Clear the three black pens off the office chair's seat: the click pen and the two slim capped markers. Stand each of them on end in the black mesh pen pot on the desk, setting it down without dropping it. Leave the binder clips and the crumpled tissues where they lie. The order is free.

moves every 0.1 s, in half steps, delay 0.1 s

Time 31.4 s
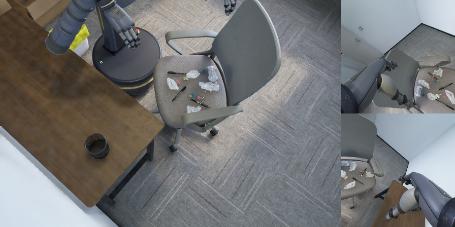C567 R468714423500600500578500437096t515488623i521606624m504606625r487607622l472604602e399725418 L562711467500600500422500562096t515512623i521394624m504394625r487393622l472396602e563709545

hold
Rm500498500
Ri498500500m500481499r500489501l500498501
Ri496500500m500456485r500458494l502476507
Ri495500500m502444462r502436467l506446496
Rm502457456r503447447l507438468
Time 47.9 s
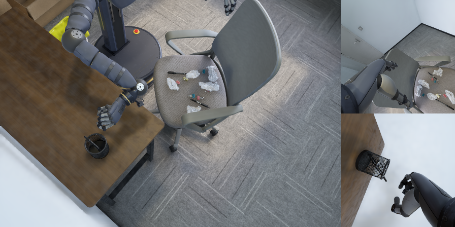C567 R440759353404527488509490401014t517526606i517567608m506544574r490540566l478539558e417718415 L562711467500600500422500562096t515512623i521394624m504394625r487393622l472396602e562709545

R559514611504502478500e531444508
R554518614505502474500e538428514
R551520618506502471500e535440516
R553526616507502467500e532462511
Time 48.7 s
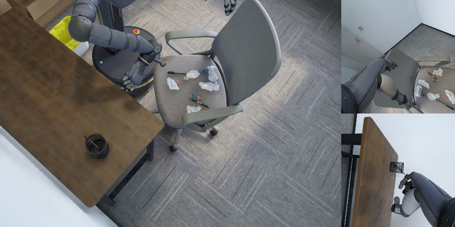C567 R464770400425565490506492400014t517526606i517567608m506544574r490540566l478540559e427703418 L562711466500600500422500562096t515512623i521394624m504394625r487393622l472396602e562709545

R550550599507504458500
R548556596507502458500
R546562596508502457500
R544564597506502456500
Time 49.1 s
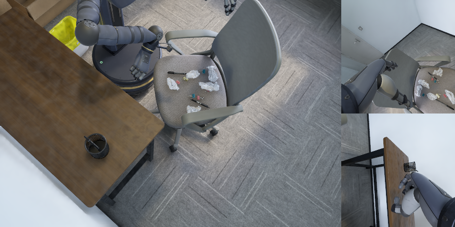C567 R475782421447585494504495400014t517526606i517567608m506544574r490540566l478540559e432708418 L562711467500600500422500562096t515512623i521394624m504394625r487393622l472396602e563709545

R542564597506502456500
R540564596508504457500e546538504
R541566592507504458500
R544568589505502460500
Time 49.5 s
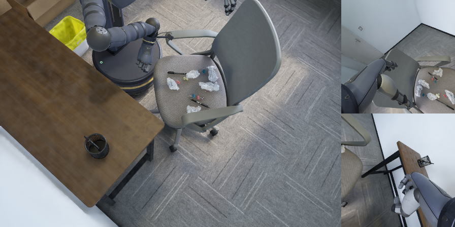C567 R485796441476597498501498400014t517526606i517567608m506544574r490540566l478540559e441716418 L562711467500600500422500562096t515512623i521394624m504394625r487393622l472396602e563709545

R546572583505502460500
R547580579504502462500
R547586577504504464500
R549588571503504466500
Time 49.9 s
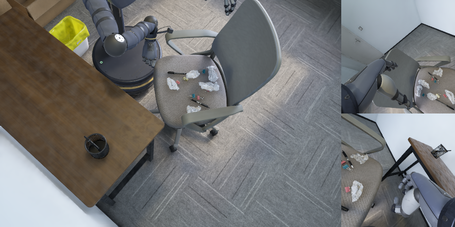C567 R496813459504600501499501400014t517526606i517567608m506544574r490540566l478540559e456729422 L562711467500600500422500562096t515512623i521394624m504394625r487393622l472396602e562709545

R550594566503502468500
R552600560502502471500
R551600549501502475500
R546592537501502482500
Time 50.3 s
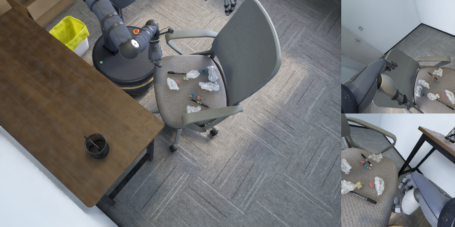C567 R508833473526597502497503400014t517526606i517567608m506544574r490540566l478540559e468749432 L562711467500600500422500562096t515512623i521394624m504394625r487393622l472396602e562709545

R535580524501500488500
R527568514501500490500
R521554506
R514538502499500496500
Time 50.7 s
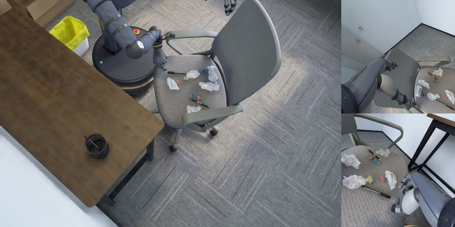C567 R515849478535594502497504400014t517526606i517567608m506544574r490540566l478540559e472762441 L562711467500600500422500562096t515512623i521394624m504394625r487393622l472396602e562709545

R508520500
R502508499
hold
hold
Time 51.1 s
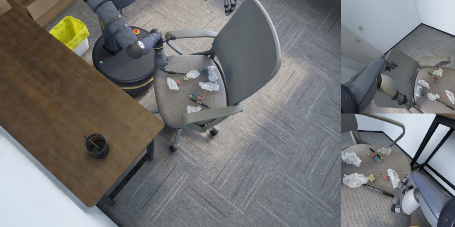C567 R517853479536593502497503400014t517526606i517567608m506544574r490540566l478540559e473765444 L562711467500600500422500562096t515512623i521394624m504394625r487393622l472396602e562709545

hold
R502504499
R507512498
R513524497500498500500
R524538496500494500500
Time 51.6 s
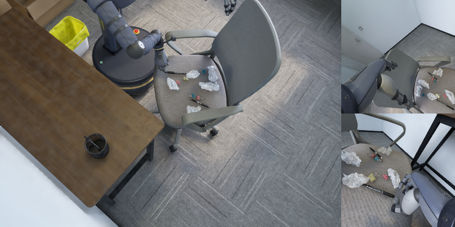C567 R518855478536593502497503400014t517526606i517567608m506544574r490540566l478540559e473766444 L562711467500600500422500562096t515512623i521394624m504394625r487393622l472396602e562709545

R526548495500492500500
R522554496
R515550498
R506538500
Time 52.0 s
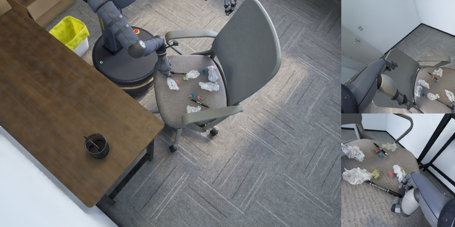C567 R523866477536593503501503400014t517526606i517567608m506544574r490540566l478540559e474770449 L562711467500600500422500562096t515512623i521394624m504394625r487393622l472396602e562709545

R500522500
R500510500
R499506502
R499504502i500501501
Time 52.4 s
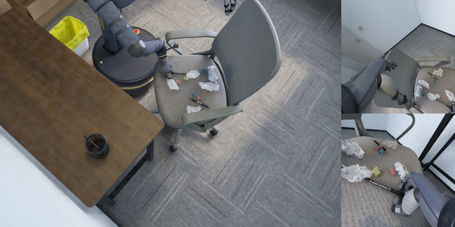C567 R524870477536593503501503400014t517526606i517567607m506544574r490540566l478540559e474773451 L562711467500600500422500562096t515512623i521394624m504394625r487393622l472396602e562709545

R499502502t500505500i500496501
hold
R499500502
Rt501502500i501496501
Rt501501500i501496500
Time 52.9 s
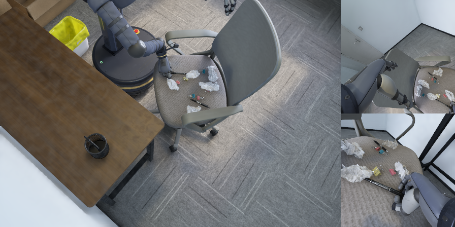C567 R524869477536593503501503400008t517530606i518564607m506544574r490540566l478540559e474773451 L562711467500600500422500562096t515512623i521394624m504394625r487393622l472396602e562709545

Rt500502500i500496500
Rt500503500i500495500
Rt500503500
Rt500503500i500496501
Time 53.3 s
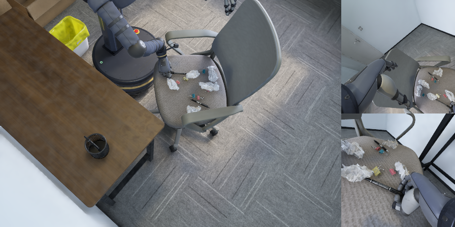C567 R524869477536593503501503400004t517533606i518559607m507544574r490540566l478540559e474773451 L562711467500600500422500562096t515512623i521394624m504394625r487393622l472396602e562709545

Rt500500499i500499500
Rt500502498i500498498m500500499r500500498l501500499
Rt501504497i501496497m500500497r500500497l501500497
hold
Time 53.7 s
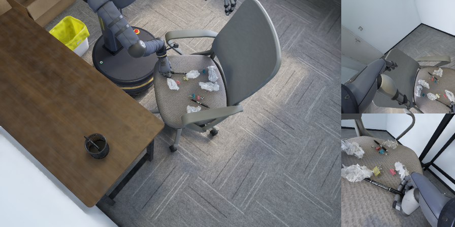C567 R524869477536593503501503400002t517533606i518558608m507544574r490540566l478540559e474773451 L562711467500600500422500562096t515512623i521394624m504394625r487393622l472396602e562709545

R500500500i501496499m500500497r500500497
R500496500t500501500i500498500m500500497r500500497l500500498
R500486500m500500497l500500498
R501470498m500500497r500501498l500501498
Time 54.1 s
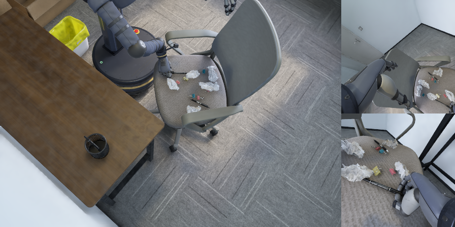C567 R524869477536593503501503400001t518534605i519557607m507544570r490540562l479540556e474773451 L562711467500600500422500562096t515512623i521394624m504394625r487393622l472396602e562709545

R498454501
R496436499
R496418493
R494400486501500502500t500502499i501497498
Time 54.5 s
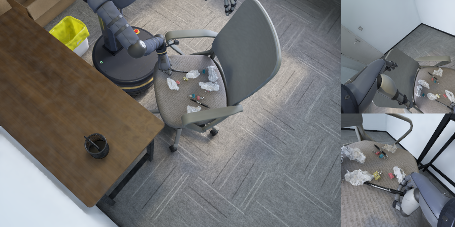C567 R523860477536593503501503400001t518534606i518558608m507544567r490541560l479541554e474767447 L562711467500600500422500562096t515512623i521394624m504394625r487393622l472396602e562709545

R487384478500500506500i501496498m500500499r500501499
R480374468499498510500t500503499m500501498r500501498l500500499
R474372458499498512500i501496498l500501498
R472374451500498516500t500504498i500495498m500501498r500501498
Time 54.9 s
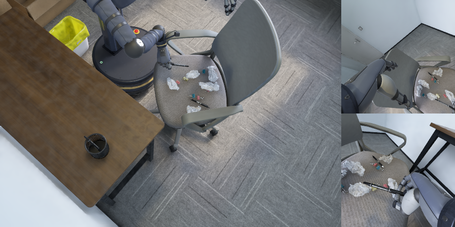C567 R520836473532595504501503400001t518534606i519557607m507544566r490542559l479541554e472751436 L562711467500600500422500562096t515512623i521394624m504394625r487393622l472396602e562709545

R469376446499498518500m500500498r500501498l500501498
R466380441499498520500t501506498i501495498m500500498
R464390436498498522500r499501498
R459398429499498525500
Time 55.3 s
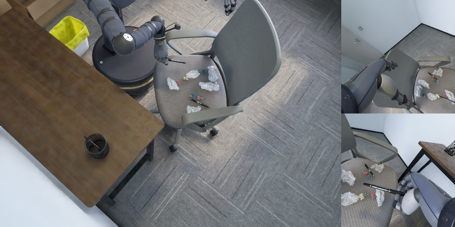C567 R513809461521598503502503400001t518534606i519556607m507545564r490543557l478542551e462730425 L562711467500600500422500562096t515512623i521394624m504394625r487393622l472396602e562709545

R457402424499498527500
R454404419498498529500
R451408414498498529500
R450414410498498529500
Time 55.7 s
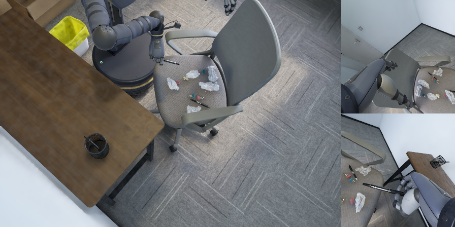C567 R503788445502600503504503400001t518535606i519557608m507545563r489543556l478542551e444714419 L562711467500600500422500562096t515512623i521394624m504394625r487393622l472396602e562709545

R447420407496498530500
R445426404496498530500e429466501
R443434404498496531500e437472503
R440438403498496531500
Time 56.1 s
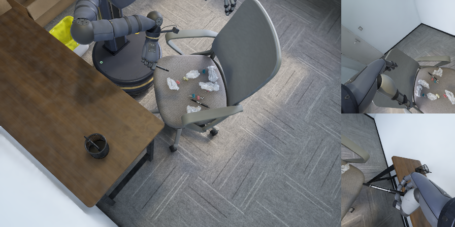C567 R491770425481598501505502400001t518535606i519557608m507545563r489543556l478542551e427705418 L562711467500600500422500562096t515512623i521394624m504394625r487393622l472396602e562709545

R434440401496498530500
R431442396496498530500
R432446394496498530500
R436450393495498528500
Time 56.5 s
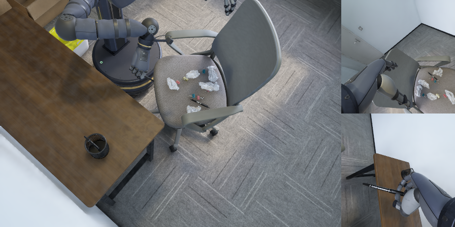C567 R476757403460592499506502400001t518535606i519557608m507545563r489543556l478542551e414703419 L562711467500600500422500562096t515512623i521394624m504394625r487393622l472396602e563709545

R438452394495496526500
R438454394495496526500e479492507
R436460391496498524500e486492506
R435466391494498521500i500494497e488498505
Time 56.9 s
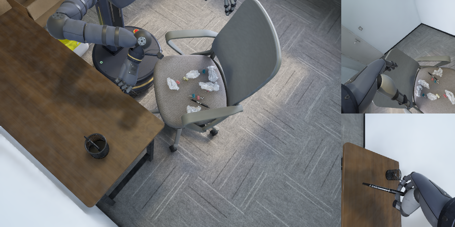C567 R461746381443582497507502400001t518535606i519557608m507545563r489543556l478542551e407702420 L562711467500600500422500562096t515512623i521394624m504394625r487393622l472396602e563709545

R433472390495498519500e489502501
R433476388495496517500
R437478389496496515500
R442482395496498514500e512514493
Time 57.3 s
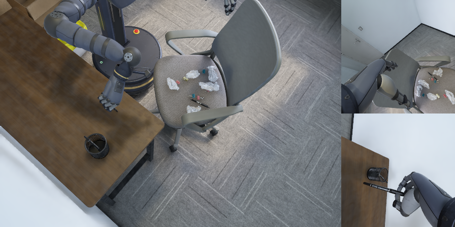C567 R446740357432573495508501400001t518535606i519556608m507545563r489543556l478542551e406702420 L562711466500600500422500562096t515512623i521394624m504394625r487393622l472396602e563709545

R445486400495498509500e517516492
R450496412
R459502431
R470504450
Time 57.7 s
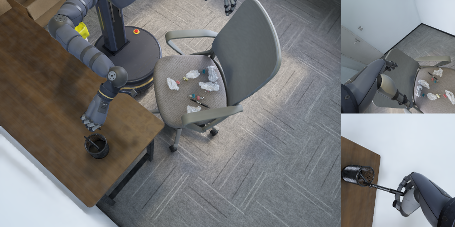C567 R434737336427569495508501400001t518535606i519556608m507545563r489543556l478542551e409705419 L562711466500600500422500562096t515512623i521394624m504394625r487393622l472396602e563709545

R482504466
R491504479498498501500
Rt500503498i501495497
Rt500502499i501497498
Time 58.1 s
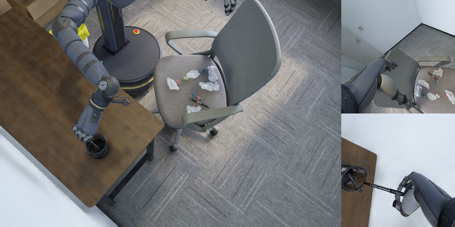C567 R428738328427568494509500400000t518535606i519556608m507545563r489543556l478542551e412706418 L562711466500600500422500562096t515512623i521394624m504394625r487393622l472396602e563709545

Rt500501499m500500502r500499502l501499502
Rm500499503r500499503
Rm500499503l501499503
R502502499m500500502r500499502
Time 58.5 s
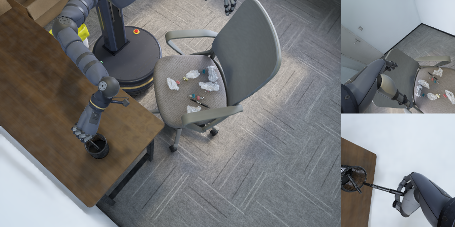C567 R428738328427568493509500400001t518534606i519556607m507544565r490542558l478541552e412706418 L562711467500600500422500562096t515512623i521394624m504394625r487393622l472396602e563709545

R506506493499500502500
R511516489503500505500
R514530485503500511500
R515548483504498516500
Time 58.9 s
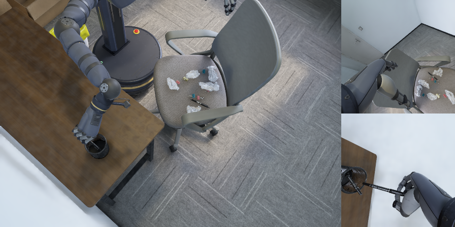C567 R429740326426567494509501400001t518534606i519556607m507544567r490541560l479541554e415707418 L562711467500600500422500562096t515512623i521394624m504394625r487393622l472396602e563709545

R511568484504498516500
R504580486503500511500
R499584489502500507500
R496576491
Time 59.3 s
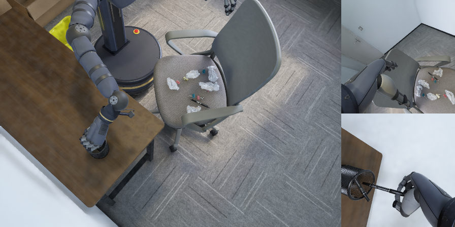C567 R431753323419559496509505401001t518534606i519556607m507544567r490541560l479541554e424713416 L562711467500600500422500562096t515512623i521394624m504394625r487393622l472396602e563709545

R497564495
R501552498t501503499m500500501
R501534498t501502500i500497499
R500518500
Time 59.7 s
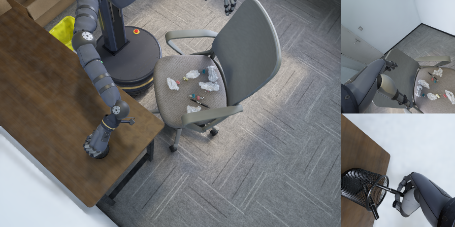C567 R431767322419558496509505401001t518534606i519556607m507544567r490541560l479541554e427720415 L562711466500600500422500562096t515512623i521394624m504394625r487393622l472396602e563709545

R500506500
hold
hold
hold
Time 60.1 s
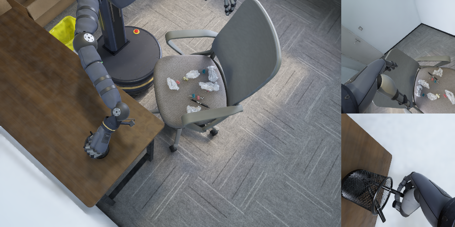C567 R431770321419558495509505401001t518534607i519556608m507544567r490541560l479541554e427722415 L562711467500600500422500562096t515512623i521394624m504394625r487393622l472396602e563709545

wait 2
R499502502
R499506502
R500508500
R500508500
R500508500
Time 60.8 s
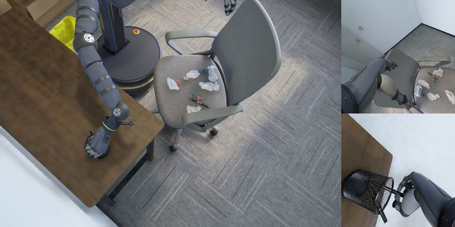C567 R431771322419558496509505401001t518534607i519556608m507544567r490541560l479541554e427722415 L562711467500600500422500562096t515512623i521394624m504394625r487393622l472396602e563709545

R500506500
R502498501t500503499
R502496501
hold
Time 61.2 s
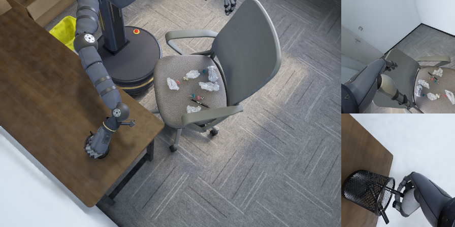C567 R431771322419558495509505401001t518534607i519556608m507544567r490541560l479541554e428722415 L562711467500600500422500562096t515512623i521394624m504394625r487393622l472396602e563709545

hold
hold
hold
R498500499t500502499i500498499
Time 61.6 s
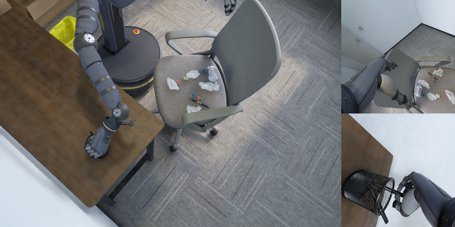C567 R431771322419558495509505401001t518534607i519556608m507544567r490541560l479541554e427722415 L562711467500600500422500562096t515512623i521394624m504394625r487393622l472396602e563709545

R497500497t500501500i500499500
R497500497t500498500i500501500
R499498498t500497500i500503500
R503492503t500495501i499504499
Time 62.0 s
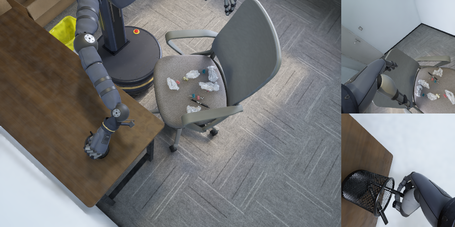C567 R430771321419558496509505401002t518533607i518557608m507544567r490541560l479541554e428722415 L562711467500600500422500562096t515512623i521394624m504394625r487393622l472396602e563709545

R512482509t500494501i499508500m500500501r500500501l500500501
R524470519t500496500i499507500m500500502r500500502l500500502
R536460528m500499505
R550450545501502498500t500500499m500499505r500500502
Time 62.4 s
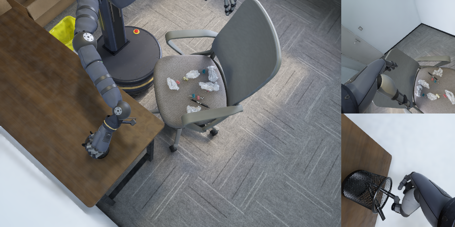C567 R433768323419558495509505401012t518527608i518564608m507544568r490541561l478541555e427720415 L562711466500600500422500562096t515512623i521394624m504394625r487393622l472396602e563709545

R560448560501502496500r500500502l500500502
R572454578500504492500m500500502r500500502
R580464593502506486500r500500502
R585472598501510482500r500500502l500500501
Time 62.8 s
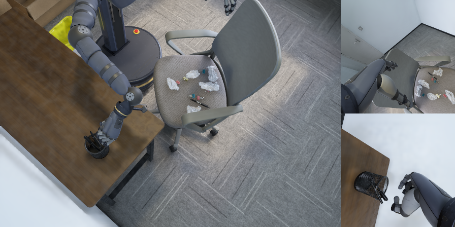C567 R446758335421561496509505400012t518527607i517566608m507543573r490541563l478541557e424712416 L562711467500600500422500562096t515512623i521394624m504394625r487393622l472396602e563709545

R585480598502512478500
R587490599501512473500l500499501
R585498600500514469500r500499501l501499502
R583504599501516465500
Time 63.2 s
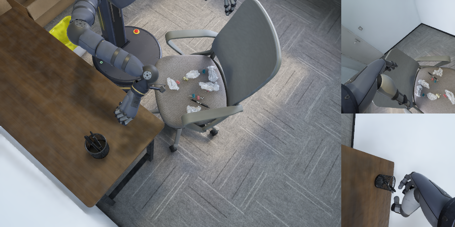C567 R464754356432573501503503400012t518527607i517566608m507543574r490541565l478540558e425707417 L562711467500600500422500562096t515512623i521394624m504394625r487393622l472396602e562709545

R579508598502516463500
R578512600500516463500
R582516601496516462500
R584522596496518462500e527502501
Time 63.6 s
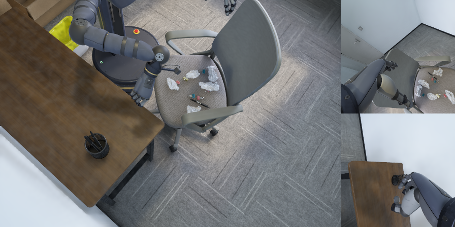C567 R482756377453588506493503400012t518527607i517566608m507543574r490540566l479539560e428707417 L562711467500600500422500562096t515512623i521394624m504394625r487393622l472396602e562709545

R585530590497518460500e531504502
R583538585495516459500
R581544584492516461500
R583550585490516460500
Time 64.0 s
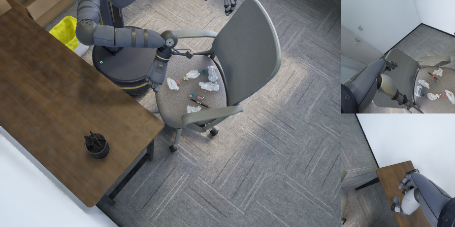C567 R501762397481598505482502402012t518527607i517566608m507543574r490540566l479539560e434708418 L563711467500600500422500562096t515512623i521394624m504394625r487393622l472396602e563709545

R584552585490516462500
R585552583489514464500
R586552580489514464500
R585562569491514466500
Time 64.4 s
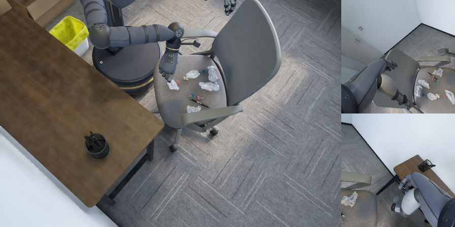C567 R520773415509600498471500404012t518527607i517566608m507543574r490540566l479539560e446714419 L562711467500600500422500562096t515512623i521394624m504394625r487393622l472396602e563709545

R587572559490512468500
R590580550489512472500
R589582539490510476500
R580580524491508481500
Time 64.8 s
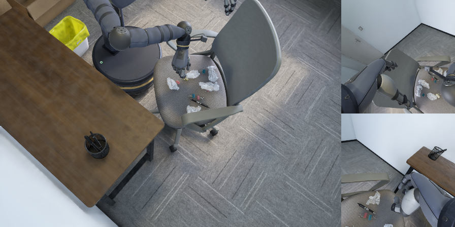C567 R540788427531594488462501407012t518527607i517566608m507543574r490540566l479539560e464724426 L562711466500600500422500562096t515512623i521394624m504394625r487393622l472396602e563709545

R572574511492506483500
R559560497495504488500
R546546490496502493500
R530530488
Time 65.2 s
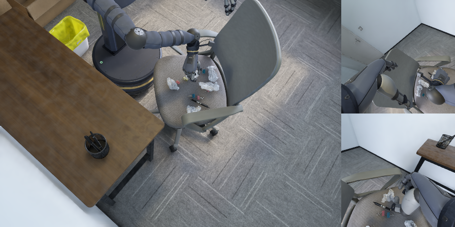C567 R556803431541589481458500409012t518527607i517566608m507543574r490540566l479539560e477735436 L562711467500600500422500562096t515512623i521394624m504394625r487393622l472396602e563709545

R517520490499500498500
hold
R501502496
hold
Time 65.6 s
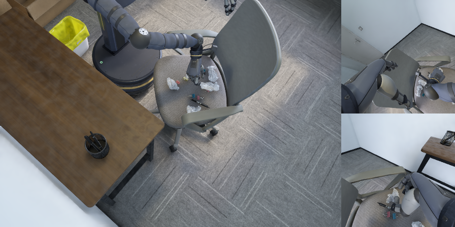C567 R561808429542588480457500410012t518527607i517566608m507543574r490540566l479539560e480739439 L562711467500600500422500562096t515512623i521394624m504394625r487393622l472396602e563709545

hold
hold
R498506499e500502500 L500506500e500506500
R498516499e502514501 L500516500e500518500
R500528500e500528500 L500528500e500530500
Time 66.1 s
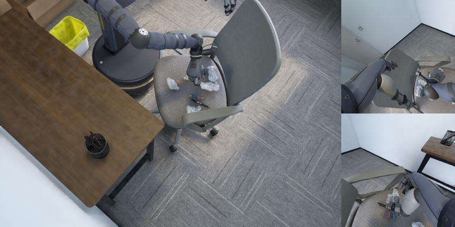C567 R561809429543588480457500410012t518527607i517566608m507543574r490540566l479539560e480739439 L562712467500600500422500562096t515512623i521394624m504394625r487393622l472396602e563710545

R502538501e502538501 L500540500e500538500
R500548500e501546502 L500548500e502546501
R500548500e501544502 L500548500e502544501
R500542500e502540501 L500542500e501540502
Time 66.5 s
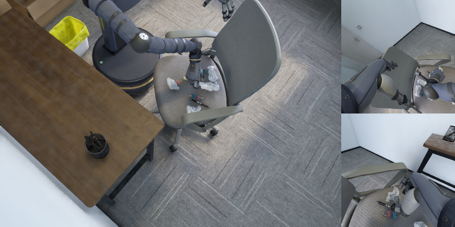C567 R561818429542588480457500410012t518527607i517566608m507543574r490540566l479539560e480747440 L562721467500600500422500563096t515512623i521394624m504394625r487393622l472396602e563718545

R500542500e500542500 L500542500e500542500
R500540500e500542500 L499538502e500542500
R500540500e500540500 L500540500e500540500
R500536500e500538500 L500538500e500540500
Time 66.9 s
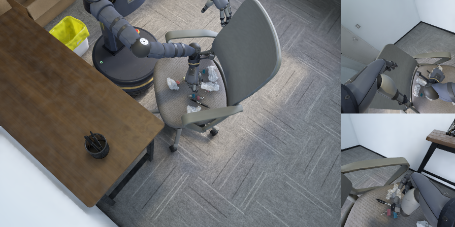C567 R561827429543588480457500410012t518527607i517566608m507543574r490540566l479539560e480756440 L562730467500600500422500563096t515512623i521394624m504394625r487393622l472396602e563727545

R500536500e500538500 L500536500e500538500
R500536500e500536500 L500536500e500536500
R500538500e500538500 L500540500e500538500
R500540500e500540500 L500540500e500540500
